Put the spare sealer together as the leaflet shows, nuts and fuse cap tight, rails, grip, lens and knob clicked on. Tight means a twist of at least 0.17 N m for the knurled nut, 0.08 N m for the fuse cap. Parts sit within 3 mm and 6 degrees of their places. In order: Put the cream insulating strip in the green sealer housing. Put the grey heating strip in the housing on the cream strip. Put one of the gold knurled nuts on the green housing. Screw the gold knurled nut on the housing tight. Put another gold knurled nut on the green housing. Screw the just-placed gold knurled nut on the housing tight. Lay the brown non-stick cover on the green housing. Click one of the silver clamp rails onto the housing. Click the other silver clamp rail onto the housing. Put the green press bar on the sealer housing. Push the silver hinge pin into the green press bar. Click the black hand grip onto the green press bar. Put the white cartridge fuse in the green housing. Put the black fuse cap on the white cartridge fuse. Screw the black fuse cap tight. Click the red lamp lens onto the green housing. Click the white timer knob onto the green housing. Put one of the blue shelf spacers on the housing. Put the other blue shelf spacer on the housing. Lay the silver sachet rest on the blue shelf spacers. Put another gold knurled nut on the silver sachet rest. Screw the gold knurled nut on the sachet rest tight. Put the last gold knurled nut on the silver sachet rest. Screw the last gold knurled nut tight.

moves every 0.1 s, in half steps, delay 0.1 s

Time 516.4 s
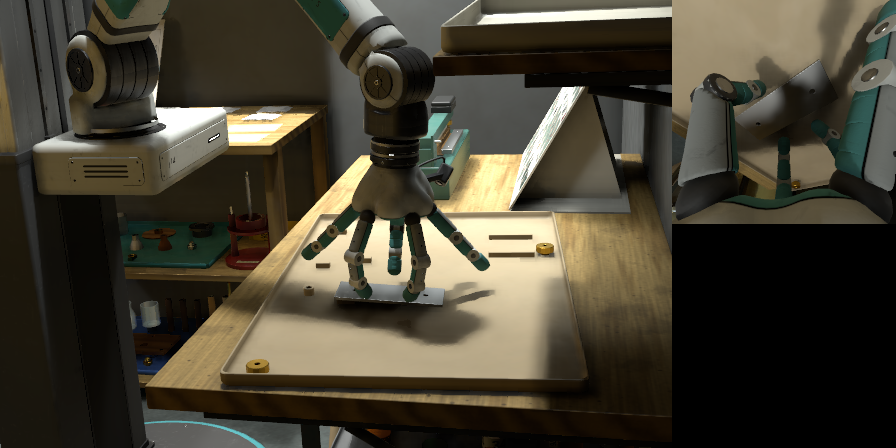C517 R510598528493600502484501401076t500454647i613463629m527537647r473537647l388464630e454472580

R496512501
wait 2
Rt500502500m499499500r501499500l499500499
Rt500505500m497496500r503496500
hold
Rt500505500m497496500r503496500
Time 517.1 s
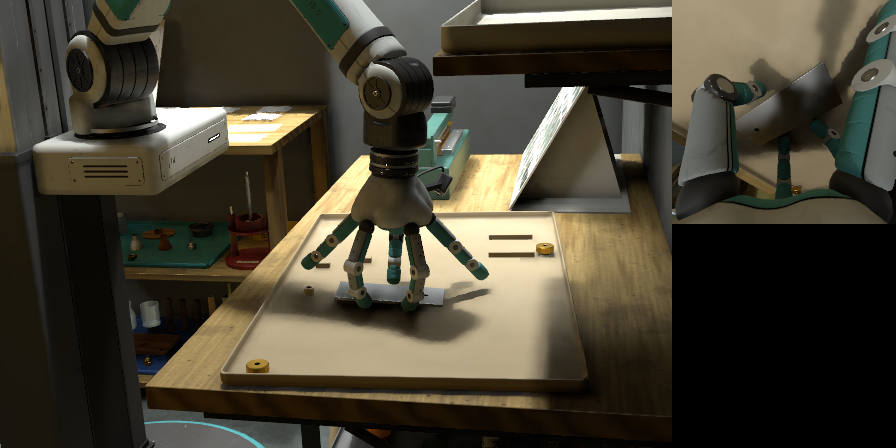C517 R509600528493600502484500401071t500457647i613464629m525535647r474535647l389464631e455473579

Rt500505500m497496500r503496500
Rt500505500m497496500r503496500
Rt500505500m497496500r503496500
Rt500501500m500499500r503496500
R498500501t500504499m498497499r502497499l499499499
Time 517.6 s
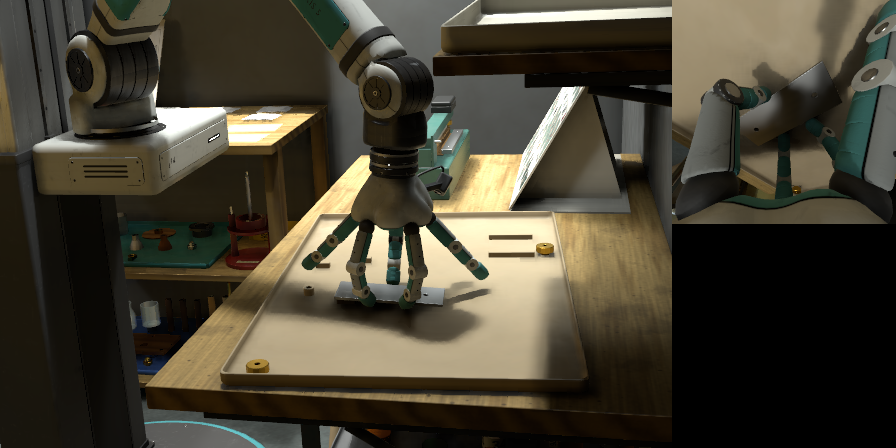C517 R509600528493600502484500401059t500462647i613464629m522531647r478530647l389464631e455473579

Rt500508497i497501503m496494498r503495498l501500501
Rt500512496i493502506m494491497r505492497l505501504
Rt500511496i493502506m495492497r504493497l507502506
Rt500506498i493502506m498495499r502496499l507502506
Ri495501504r501498500
Rt500504499m499497499l501501501
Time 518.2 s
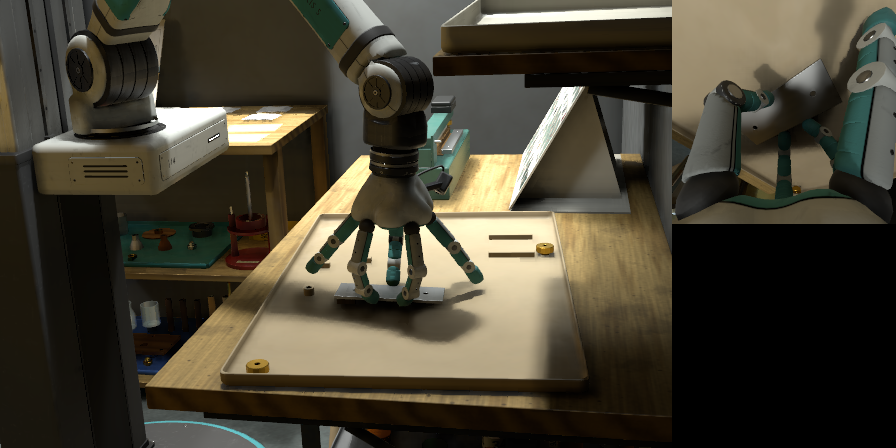C517 R509600528493600502484500401050t500468645i605466636m519528646r481527645l396466637e455473579

R498500501t500505499i499500501m498496499r502496499
R498492501t500506498m497495498r503495498l500501500
R498484501t500507498i499501500m497494498l501500501
R500472500t500508497i498501501m497494498r503495498l502500501
R502464499t500509497i498501501m497494498r503494498l503501502
